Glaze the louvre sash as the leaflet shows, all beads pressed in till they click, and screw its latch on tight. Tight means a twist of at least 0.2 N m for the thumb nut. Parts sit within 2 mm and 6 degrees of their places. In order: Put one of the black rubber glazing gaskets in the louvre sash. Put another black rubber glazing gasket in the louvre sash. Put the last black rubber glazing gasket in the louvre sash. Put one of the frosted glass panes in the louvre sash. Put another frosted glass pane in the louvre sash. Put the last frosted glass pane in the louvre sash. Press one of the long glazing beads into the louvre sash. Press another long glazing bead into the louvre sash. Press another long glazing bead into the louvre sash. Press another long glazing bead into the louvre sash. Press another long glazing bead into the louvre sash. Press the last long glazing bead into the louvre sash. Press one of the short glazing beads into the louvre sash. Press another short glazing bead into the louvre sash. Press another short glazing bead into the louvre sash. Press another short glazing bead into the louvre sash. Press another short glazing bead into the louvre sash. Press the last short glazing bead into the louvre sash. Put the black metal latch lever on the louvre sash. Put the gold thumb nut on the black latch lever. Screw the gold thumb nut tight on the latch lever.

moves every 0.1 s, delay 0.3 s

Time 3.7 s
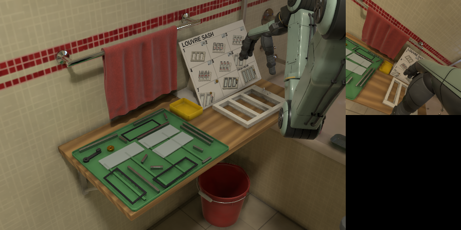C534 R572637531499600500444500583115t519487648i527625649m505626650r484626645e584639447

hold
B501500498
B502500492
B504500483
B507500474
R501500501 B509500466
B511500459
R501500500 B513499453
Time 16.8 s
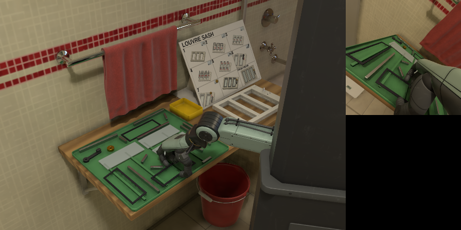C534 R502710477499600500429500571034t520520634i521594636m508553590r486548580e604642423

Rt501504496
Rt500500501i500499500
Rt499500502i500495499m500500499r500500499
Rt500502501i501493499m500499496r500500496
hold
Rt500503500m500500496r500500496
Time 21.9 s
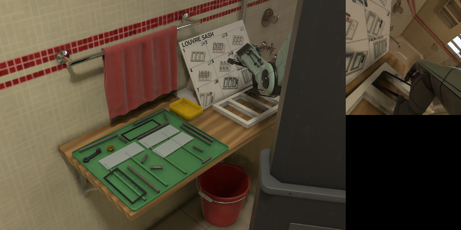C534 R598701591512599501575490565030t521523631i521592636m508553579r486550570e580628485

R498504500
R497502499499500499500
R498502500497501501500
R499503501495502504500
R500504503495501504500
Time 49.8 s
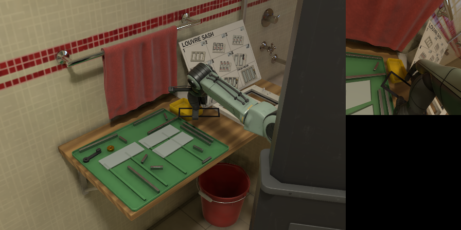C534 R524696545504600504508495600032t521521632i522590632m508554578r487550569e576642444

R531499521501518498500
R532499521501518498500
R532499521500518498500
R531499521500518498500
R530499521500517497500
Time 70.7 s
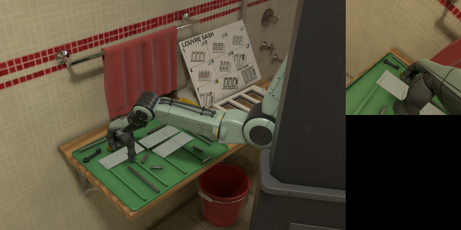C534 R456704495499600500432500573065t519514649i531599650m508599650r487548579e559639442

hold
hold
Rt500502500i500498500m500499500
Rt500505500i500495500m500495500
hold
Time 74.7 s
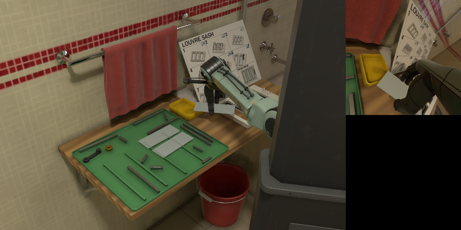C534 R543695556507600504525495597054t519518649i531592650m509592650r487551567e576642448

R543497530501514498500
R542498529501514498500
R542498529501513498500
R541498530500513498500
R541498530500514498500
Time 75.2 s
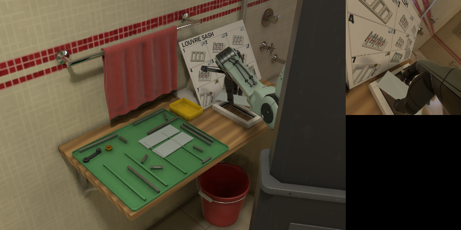C534 R566694572510600502549493587054t519518649i531592650m509592650r487551567e576639461

R539497529501513498500
R534498525501512498500
R525504518501509499500
R516511511500505499500
R507513505500502499500
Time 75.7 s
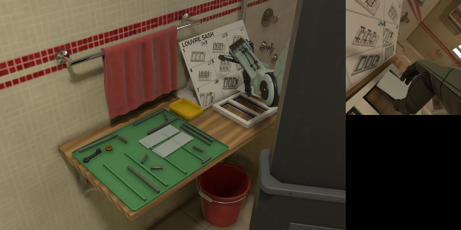C534 R589693587512599499569492572054t519518649i531592650m509592650r487551567e578631479

R501510502
R500505500
R500501500
hold
hold
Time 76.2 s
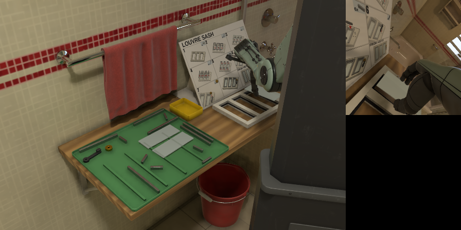C534 R597698593513599498575491565054t519518649i531592650m509592650r487551567e579626488

R499503502497500495500
R497505503493501490500
R496505503494500492500
R498505502497500496500
R498503499
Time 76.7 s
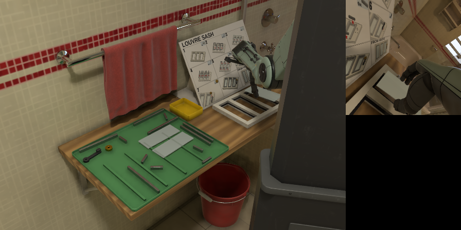C534 R597699593516599496575490565054t519518649i531592650m509592650r487551567e578625490

R497500499499500500500
R498501500497500502500
R499502503495501504500
R499504504495501504500
R499502503497501503500
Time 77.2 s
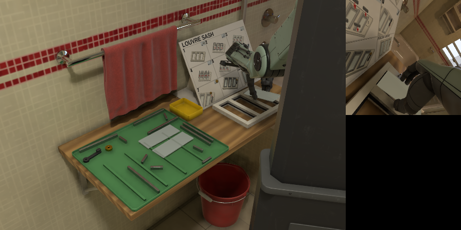C534 R596701593524597489575489566054t519518649i531592650m509592649r487551567e575619497

R500500501
R500500500499500501500t502509499
hold
R499501501500500500500
hold
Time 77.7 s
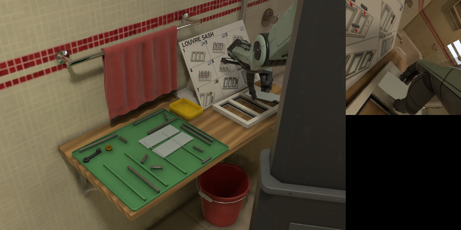C534 R596702594519597483576496565054t519519649i531592650m509592650r487551567e576613503

hold
Rt501507500i500496500m500497500
Rt500502500i500499500m500499500
Rt500499500i500501500m500501500
hold
Rt500499500i500501500m500501500
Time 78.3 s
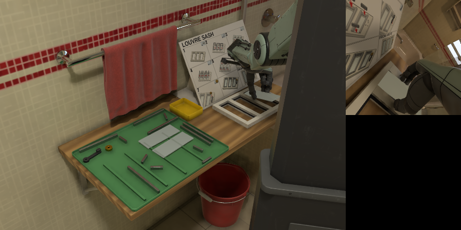C534 R596702594519597483576497565054t519519649i530592650m509592650r487551567e576613503

Rt500498500i500502500m500502500
Rt500496500i501505500m500503500
Rt500496500i501509500m500505500r500499504
Ri501509500r500499506
Ri501509500r500499506
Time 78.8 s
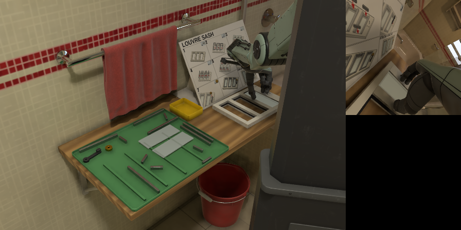C534 R595703594519597483576497565056t519517649i530592650m509593650r487551567e575613503

R502500501i501509499r500499506
Ri501509499r500499506
R503499501i501510500r500499505
R502492500500500501500i502511500
R502484499501499502500
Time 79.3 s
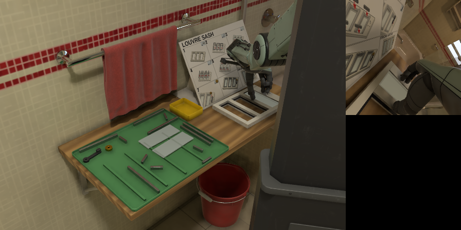C534 R595703594519597483576497565064t519514649i530595650m509598650r487549576e575613503

R501483497502498503500i501508500
R499488493504497505500i500501500
R499493489505495506500i499494500
R499494487506494507500i499493500
R500493487507494508500
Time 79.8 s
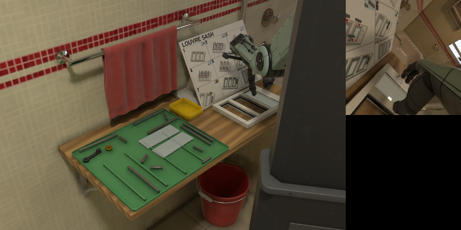C534 R595697593515598486575498566070t519513649i532606650m509598650r487549580e577619497

R500494487507495508500
R500496490505496506500
R500498494503497504500
R500499497
R500500499500500501500
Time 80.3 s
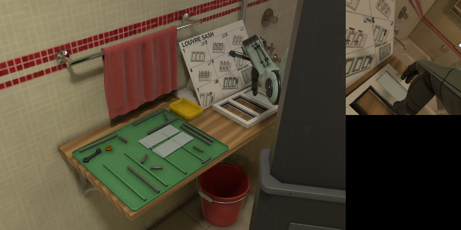C534 R594693587503600499568499573067t519513649i531599650m509598650r487549580e582632479

R500500500
hold
hold
R498500498500499500500
R490501492500495500500
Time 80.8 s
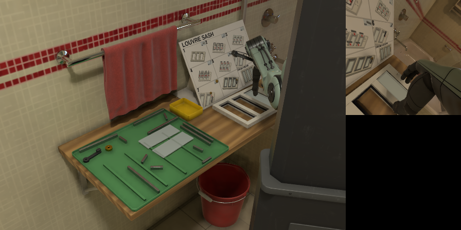C534 R594693586500600501566499575067t519513649i531599650m509598650r487549580e583634475

R480501483500491500500
R471501475500486500500
R464501470500483500500
R461501469500482500500
R461501469500482500500
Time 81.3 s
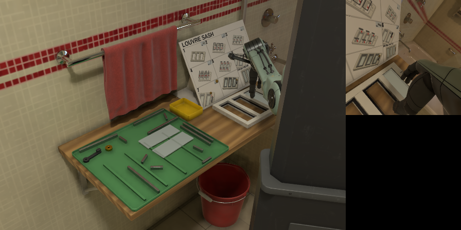C534 R588693581500600501559499581067t519513649i531599650m509598650r487549580e582636470

R462501469499482501500
R462502468499481501500
R461503468500481501500
R461503467500482501500
R461502467499482501500
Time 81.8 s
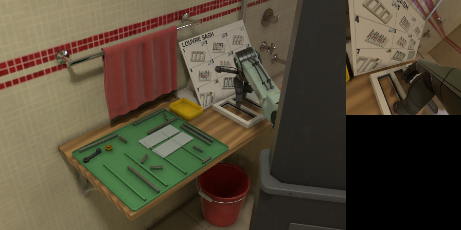C534 R567693564500600501528499596067t519513649i531599650m509598650r487549580e581641452

R462502467499482501500
R462501468499481501500
R461501468499481501500
R462500468500482501500
R462500468500482501500
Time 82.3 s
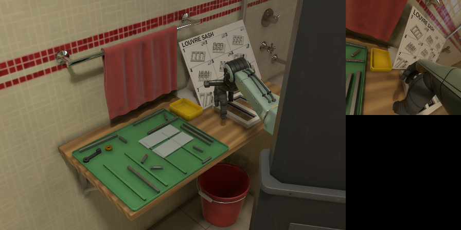C534 R546694546500600501493499600067t519513649i531599650m509598650r487549580e583643437

R461501467499481501500
R461502466499481501500
R461503466499482501500
R460502467499482501500
R461502469499482501500
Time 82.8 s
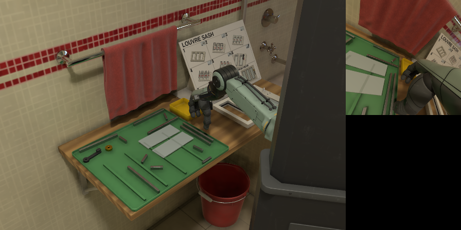C534 R527694530500600501462499593067t519513649i531599650m509598650r487549580e586644430

R464503472499484501500
R474509479499488501500
R483514487499492501500
R492515494499496501500
R498511498
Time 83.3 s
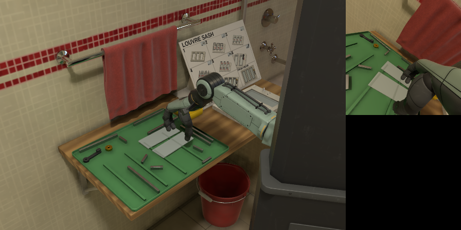C534 R504696512500600501432499574067t519513649i531599650m509598650r487549580e587644430

R501507500
hold
R500500500
hold
R500501500
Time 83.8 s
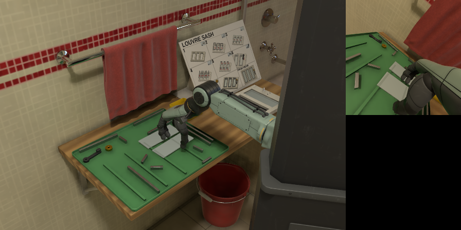C534 R502702509499600500429500570067t519513649i531599650m509598650r487549580e587644430

R500506501
R499510502501500499500
R499509502
R500506500
hold
R501501499
